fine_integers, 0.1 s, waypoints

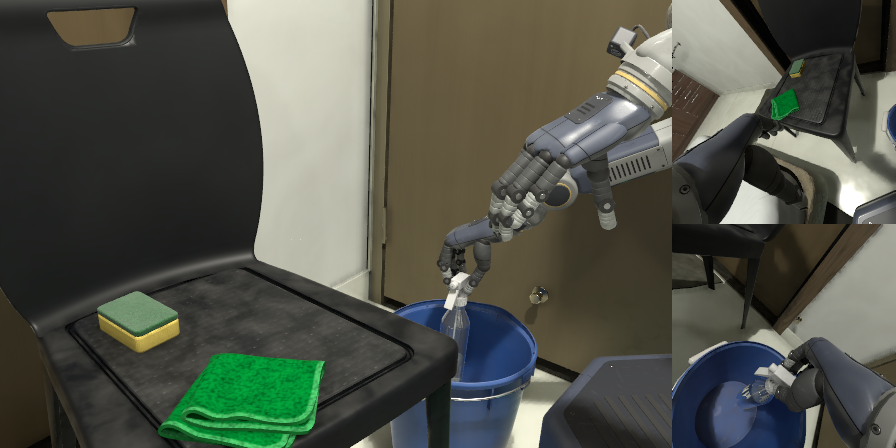R 338 -296 366, 9 2 -100, 85 -52 7, 10, tips 15 33 124, 21 59 125, 4 58 125, -13 55 121, -28 56 109. L 352 80 642, 0 0 -100, -100 0 0, 96, tips 15 12 123, 21 -106 124, 4 -106 125, -13 -107 122, -28 -104 102. Camera 626 703 904, -7 -92 -38, -100 7 0
33793,-29627,36630,27057,15312,1340,1022,1469,3293,12407,2073,5862,12493,426,5769,12454,-1298,5532,12122,-2754,5579,10933,35242,8034,64222,22211,-22209,-28,9600,1502,1201,12308,2112,-10568,12423,402,-10621,12529,-1256,-10689,12155,-2816,-10437,10222

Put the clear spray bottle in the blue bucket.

33936,-29635,32264,26725,14991,1787,16,1293,5976,11317,2008,4394,11929,417,5142,12136,-1206,4994,11972,-2748,5575,10934,35281,8047,64256,22213,-22211,-16,9600,1502,1201,12308,2112,-10568,12423,402,-10621,12529,-1256,-10689,12155,-2816,-10437,10222
